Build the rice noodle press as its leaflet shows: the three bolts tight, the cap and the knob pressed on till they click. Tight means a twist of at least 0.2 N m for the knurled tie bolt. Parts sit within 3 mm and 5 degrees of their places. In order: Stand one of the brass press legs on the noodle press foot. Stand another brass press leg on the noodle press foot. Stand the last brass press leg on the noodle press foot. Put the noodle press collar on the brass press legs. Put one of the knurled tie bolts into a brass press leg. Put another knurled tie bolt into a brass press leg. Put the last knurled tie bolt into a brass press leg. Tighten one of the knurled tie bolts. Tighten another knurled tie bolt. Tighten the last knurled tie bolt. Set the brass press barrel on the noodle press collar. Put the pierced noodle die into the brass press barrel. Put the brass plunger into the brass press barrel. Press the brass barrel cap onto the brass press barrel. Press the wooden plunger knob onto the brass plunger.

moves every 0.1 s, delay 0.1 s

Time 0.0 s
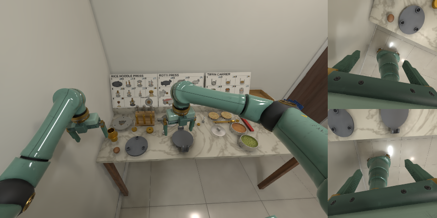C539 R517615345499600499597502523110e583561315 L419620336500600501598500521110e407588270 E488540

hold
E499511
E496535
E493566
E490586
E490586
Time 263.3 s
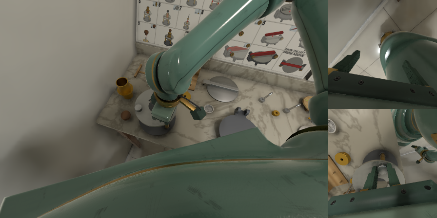C563 R503600290500600503462502408024e560519326 L441725229500600501597500526110e433607193 E485564

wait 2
R500499500500503500500
R500499500500516500500
R500499500500532500500
R500500500500540500500
R500500500500542500500
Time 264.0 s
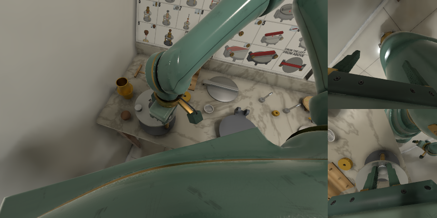C563 R503600290501600502436502423024e560517325 L441725229500600501597500526110e433607193 E485564

R500500500500485500500
hold
hold
R501500499500499500500
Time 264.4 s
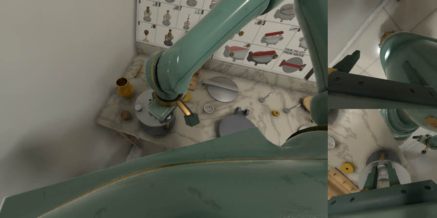C563 R503600290501600502440502420024e560518326 L441725229500600501597500526110e433607193 E485564

hold
R500500500500500500514
hold
hold
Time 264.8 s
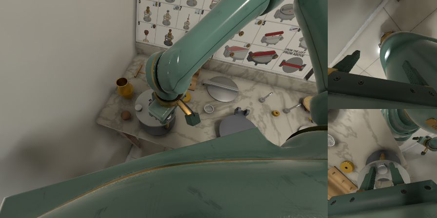C563 R503600290501600502441502420038e560518326 L441725229500600501597500526110e433607193 E485564

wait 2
R500499499500499500500
R500499499500498500500
hold
R501500500
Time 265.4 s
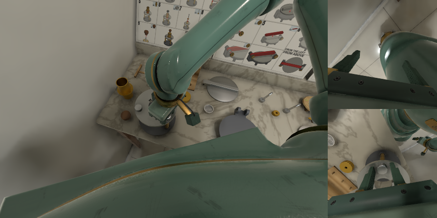C563 R503600290501600502442502419038e560518326 L441725229500600501597500526110e433607193 E485564

hold
hold
hold
R500500500500500500495
hold
